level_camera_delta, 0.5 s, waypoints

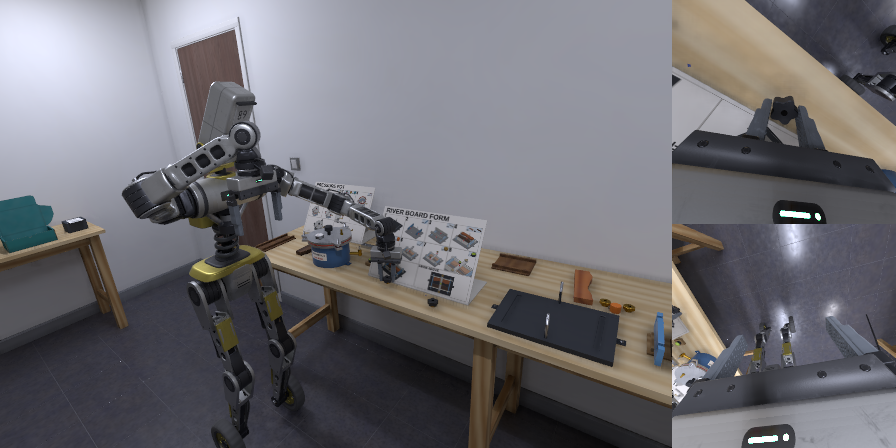R -210 262 810, 0 100 0, -64 0 -77, 110. L 141 648 1193, 0 100 0, -95 0 32, 34. Base. Camera 699, -3 33 94, 100 9 0

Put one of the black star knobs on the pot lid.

R500500500 L421369575501494500490 B500500500
